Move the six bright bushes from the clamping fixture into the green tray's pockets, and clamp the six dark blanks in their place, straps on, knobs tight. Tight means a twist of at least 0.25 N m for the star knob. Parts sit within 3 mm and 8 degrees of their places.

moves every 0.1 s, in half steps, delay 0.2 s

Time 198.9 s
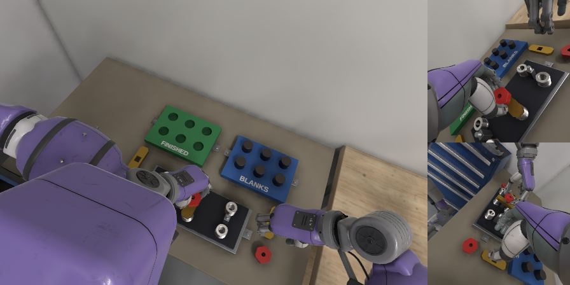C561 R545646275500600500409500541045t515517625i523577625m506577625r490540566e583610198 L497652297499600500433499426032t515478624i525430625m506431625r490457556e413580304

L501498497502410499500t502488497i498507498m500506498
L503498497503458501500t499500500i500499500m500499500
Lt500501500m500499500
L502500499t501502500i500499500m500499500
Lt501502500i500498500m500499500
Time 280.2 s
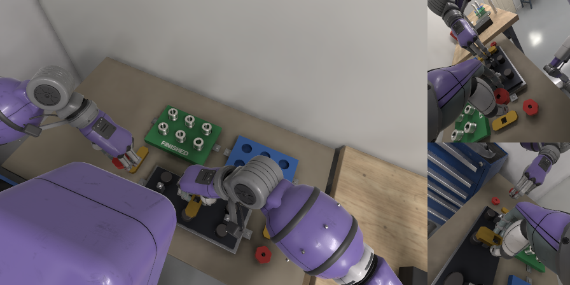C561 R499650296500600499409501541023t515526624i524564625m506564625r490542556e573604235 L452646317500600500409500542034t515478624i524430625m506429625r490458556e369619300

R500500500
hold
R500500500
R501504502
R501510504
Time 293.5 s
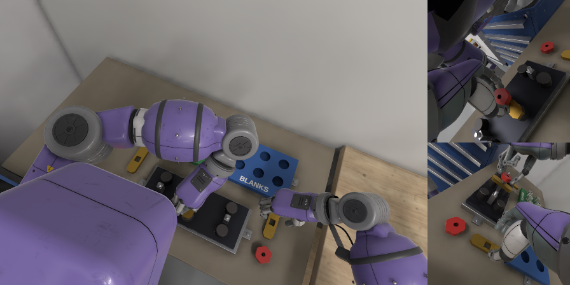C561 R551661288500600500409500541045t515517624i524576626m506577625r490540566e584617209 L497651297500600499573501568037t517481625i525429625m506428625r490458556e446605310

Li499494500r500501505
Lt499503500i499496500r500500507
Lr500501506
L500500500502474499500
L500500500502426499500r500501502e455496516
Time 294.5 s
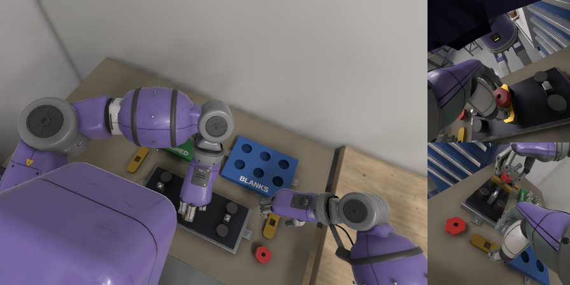C561 R551661288499600500409500541045t515517624i524576626m506577625r490540566e583616209 L497652297500600501513499599051t515487624i524421625m506420625r490460566e433604314

L500498500499376498500
L500498500499380498500e412440468
L499498498499392496500
L499498498499400496500e472400440
L499500498501416497500e494408442
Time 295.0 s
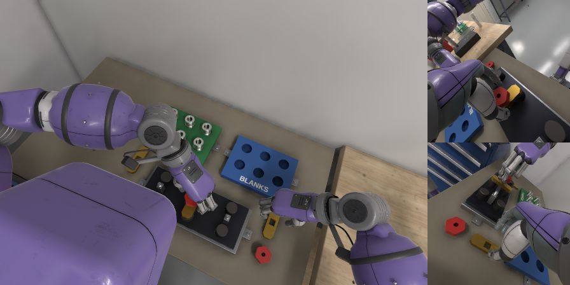C561 R551661288499600500409500541045t515517624i524576626m506577625r490540566e584616209 L497652297499600501417499556051t515487624i524421625m506420625r490460566e407593311

L500498500502434499500e500452468
L500500500500440500500e500486489
L500500500500440500500e507492495
L500500500500432500500e516498502
L502498499502422499500e529510514
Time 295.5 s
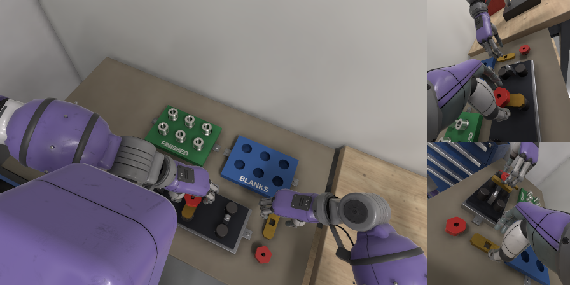C561 R551661288499600500409500541045t515517624i524576626m506577625r490540566e584616209 L497652297499600500401499486051t515487624i524421625m506420625r490460566e403577301

L503498501502412499500e548522524
L503500501500396500500e579534531
L502502499500386500500e606548533
L502502499500380500500e619530513
L499500498501390502500t500496500i500503500m500503500
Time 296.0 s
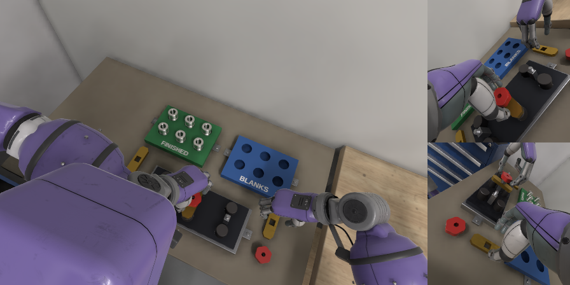C561 R551661288500600500409500541045t515517624i524576626m506577625r490540566e584616209 L497652297500600500438500421051t515487624i524421625m506420625r490460566e414581305

L499500496501428502500t500491500i500509500m500509500
L499502498501484502500t500488500i500512500m500512500
L498502501499548503500t500489500i500511500m500511500
L499502498498598501500t500499499i499500500m500501499e411544536
L499502498500620500500t500487496i499504498m500505497r500500498
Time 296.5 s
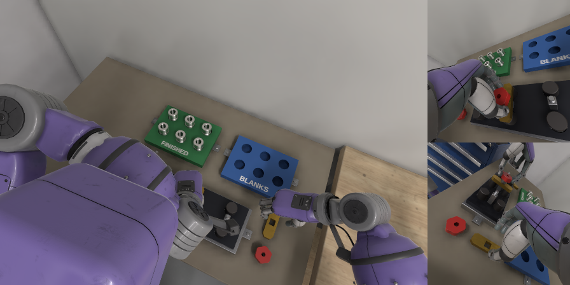C561 R551662288500600500409500541045t515517624i524576626m506577625r490540566e584616209 L498651297501600500506500400037t515479625i524428625m506427626r490460566e434584305

L497502499500620500500t501476493i498510497m500510495r500500497
L498500501500614500500t501473492i499512497m500512496r500500497
L498500501499612498500t501472491i498515496m499515495r500500497e414554506
L500500500499602498500r500500497
L501500502499600498500t500473491r500500497
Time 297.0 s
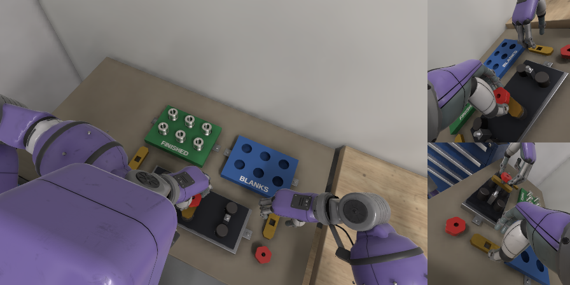C561 R551661288499600500409500541045t515517624i524576626m506577625r490540566e584617209 L497652297499600500420499440033t517477624i524429625m506428625r490460563e408598313

L501500502499598498500r500500497
L501500502499598498500
L501500502497600499500r500499498
L501500502498610501500
L501500502498616501500
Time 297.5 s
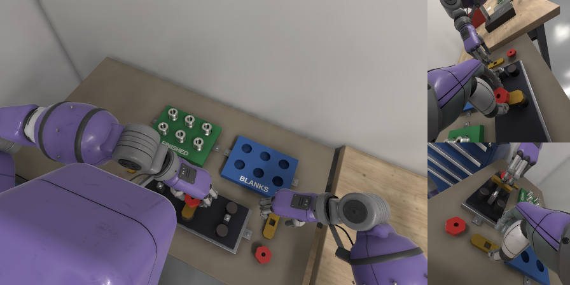C561 R551661288500600500409500541045t515517624i524576626m506577625r490540566e584616209 L497652297500600501404499526032t517476624i523429625m505429625r490460558e402610315

L501500502498622501500t499473491r500499499e600526508
L500500500500622500500
L502500499500622500500e612504490
L502500499498622501500t499473491m501515495r500499499e604476480
L502500499500626500500e597438472
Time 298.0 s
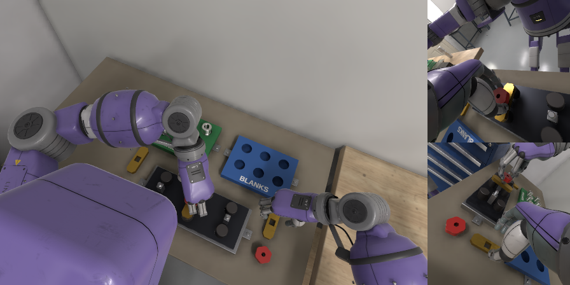C561 R551662288500600500409500541045t515517624i524576626m506577625r490540566e584617209 L497652297500600501477499597032t516476624i523429625m505428625r490458557e424619317

L503500497501622502500t499477493i499512497m500513496e581412461
L501498497501582502500t500490498i500505499m500506499e552432469
L501498497501538502500t501500500i500499500m499500500r500501501e525462481
Lt500501500i499498500m499499500
Li499498500m499498500
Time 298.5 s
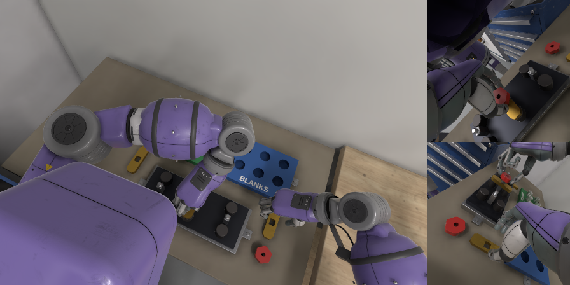C561 R551661288500600500409500541045t515517624i524576626m506577625r490540566e583616209 L497652297501600500570500571033t516477624i524430625m506429625r490457556e445605311

Lt499501500i500498500m500497500
Lt499504500i500496500m500495500
Lt498508500i500493500m501494500r500501504
Li500495500r500501505
L500500500500478500500t499503500r500501506
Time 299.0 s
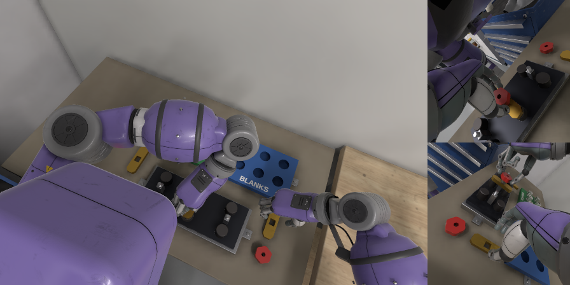C561 R551661288500600500409500541045t515517624i524576626m506577625r490540566e583616209 L497652297500600500573500568040t517481624i523426625m505425625r490458557e447604310

L500500500500432500500r500501505e454498514
L498500501500394500500r500501504
L496500501500378500500e406490522
L498500501497378499500i501499500
L500498500499378498500e386480506
